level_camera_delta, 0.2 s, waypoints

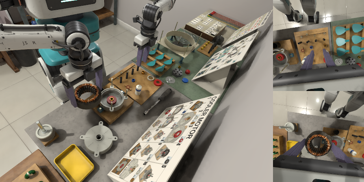R -130 504 378, -1 100 0, 65 0 76, 110. L 100 534 653, 0 100 0, 64 0 77, 40. Base. Camera 654, 10 76 64, 99 -13 0

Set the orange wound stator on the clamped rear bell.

R534481524500501499490 L500500500500499500500 B500500500
